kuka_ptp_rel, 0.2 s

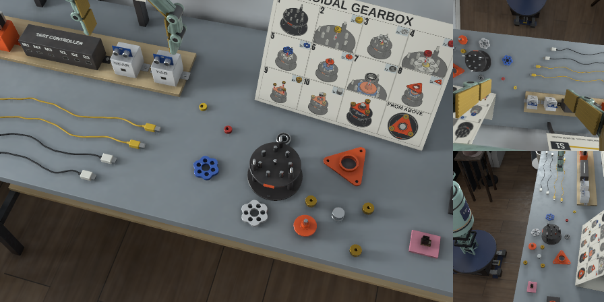R joints -8 30 87 0 62 10, 826 110 363, 0 0 -100, 3 100 0, 166. Torso joints 165. Camera 158 -328 1204, 48 19 -86, 29 -96 -6

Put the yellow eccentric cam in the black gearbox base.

PTP_REL {A1 0.70, A2 2.12, A3 -0.12, A4 0.00, A5 -1.91, A6 6.26}
GRIP(126.0)
